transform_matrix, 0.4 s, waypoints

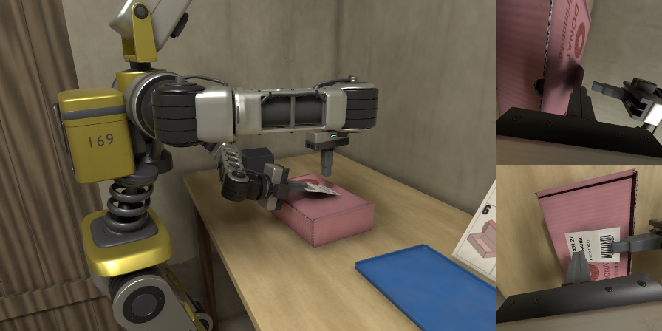R 489 -64 141, -1 0 -100, -100 3 1, 0. L 412 -57 110, 97 3 -24, 24 -1 97, 0. Base. Camera -119 -773 477, 43 84 -32, 88 -47 -5
right matrix: -0.033 -0.999 -0.006 0.489 -0.999 0.033 0.000 -0.064 0.000 0.006 -1.000 0.141; gripper: 0.000
left matrix: -0.023 0.242 0.970 0.412 1.000 -0.014 0.027 -0.057 0.021 0.970 -0.241 0.110; gripper: 0.000
base: 0.000 0.000 0.000

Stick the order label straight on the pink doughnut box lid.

right matrix: -0.033 -0.999 -0.004 0.496 -0.999 0.033 0.001 -0.062 0.000 0.004 -1.000 0.112
left matrix: -0.022 0.242 0.970 0.408 1.000 -0.015 0.027 -0.056 0.021 0.970 -0.242 0.092
